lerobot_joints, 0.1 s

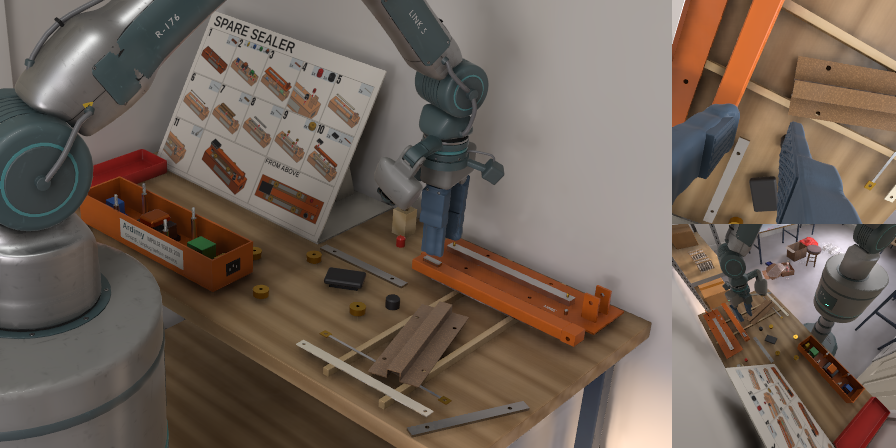R joints 7 47 94 1 39 -114, 618 -66 114, -1 1 -100, -96 -29 0, 36. Torso joints 255. Base. Camera -418 -1043 895, 58 67 -47, 77 -64 4
{"j1.pos": 6.6, "j2.pos": 46.8, "j3.pos": 94.1, "j4.pos": 0.9, "j5.pos": 39.3, "j6.pos": -114.4, "grip.pos": 40, "t1.pos": 255.0, "forward.pos": 0.0, "left.pos": 0.0, "turn_left.pos": 0.0}

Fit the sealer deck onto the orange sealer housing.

{"j1.pos": 8.8, "j2.pos": 51.5, "j3.pos": 85.2, "j4.pos": 0.1, "j5.pos": 43.3, "j6.pos": -108.3, "grip.pos": 37, "t1.pos": 255.0, "forward.pos": 0.0, "left.pos": 0.0, "turn_left.pos": 0.0}
